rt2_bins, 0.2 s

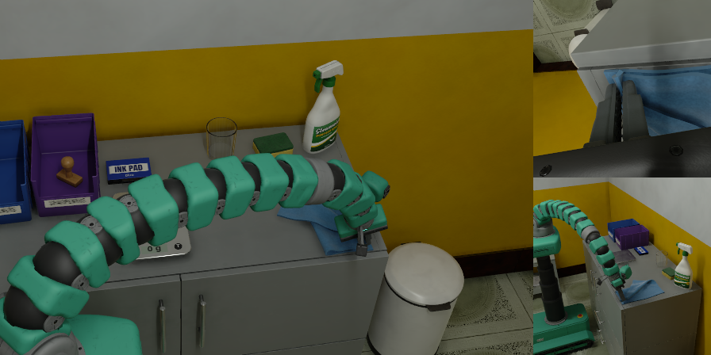R 372 -742 26, 22 -31 -92, 4 95 -31, 4. Camera -770 -154 1394, 70 -20 -69, -21 -98 8

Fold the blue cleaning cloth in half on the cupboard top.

0 128 128 128 128 128 128 204
